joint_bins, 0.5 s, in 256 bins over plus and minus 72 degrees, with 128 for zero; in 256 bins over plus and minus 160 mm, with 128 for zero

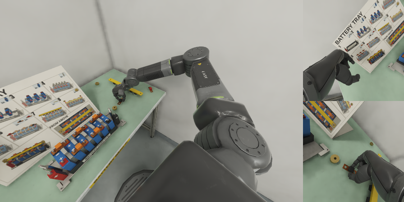R joints 100 50 -118 94 77 -31 24, 557 -228 18, 0 0 -100, 87 48 0, 10, tips 15 29 125, 15 64 126, 6 44 74, -10 40 66, -21 39 60. L joints 118 78 -98 123 77 -73 45, 436 320 213, -1 0 -100, -100 4 1, 24, tips 15 -19 124, 15 -74 125, 6 -43 74, -10 -40 66, -21 -39 59. Torso joints 262. Base. Head -42 45. Camera 85 -54 530, 48 -47 -74, -67 -74 5

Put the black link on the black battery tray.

128 128 128 128 128 128 128 0 129 138 125 130 117 124 128 128 126 128 128 126 128 128 127 128 128 128 128 128 128 128 65 128 128 128 128 128 128 128 128 128 128 128 128 128 128 128 128 128 128 128 128 128
